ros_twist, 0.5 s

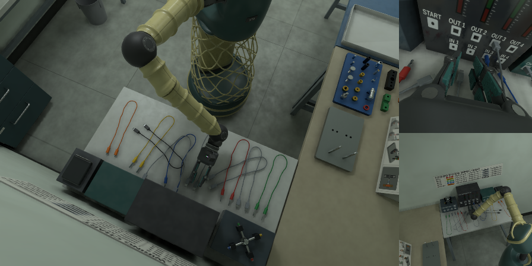R 840 -513 66, 67 -66 -34, -70 -71 0, 29. Base. Camera 983 -580 1175, -30 13 -95, 34 94 2

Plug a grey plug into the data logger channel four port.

twist: {linear: {x: 0.001, y: -0.003, z: -0.050}, angular: {x: 0.00, y: 0.00, z: 0.02}}
gripper: {position: 0.029}
cmd_vel: {linear: {x: 0.000, y: 0.000}, angular: {z: 0.000}}
